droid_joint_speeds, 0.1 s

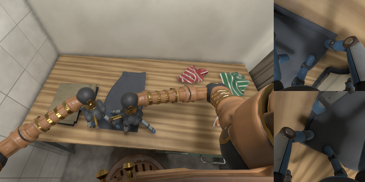R joints 49 52 -116 128 45 -96 126, 392 -63 850, 0 0 -100, 77 -64 0, 46, tips 0 -33 179, 146 0 157, 0 33 179, -146 0 157. L joints 58 49 -110 123 44 -99 29, 473 135 853, 3 4 -100, -77 64 0, 46, tips 0 32 179, 143 0 161, 0 -33 179, -144 0 160. Torso joints 431. Base. Head -15 57. Camera 103 -18 1662, 52 -14 -84, -26 -97 0

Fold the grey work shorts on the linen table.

[0.06, 0.01, -0.07, 0.03, -0.03, 0.02, 0.00, 0.77, 0.000, 0.000, 0.000, 0.000, 0.000, 0.000, 0.000, 0.000, 0.000, 0.000, 0.000, 0.000, -0.04, -0.01, 0.03, -0.06, 0.00, 0.02, -0.02, 0.76, 0.000, 0.000, 0.000, 0.000, 0.000, 0.000, 0.000, 0.000, 0.000, 0.000, 0.000, 0.000, 0.000, 0.000, 0.000, 0.00, 0.00, 0.00]
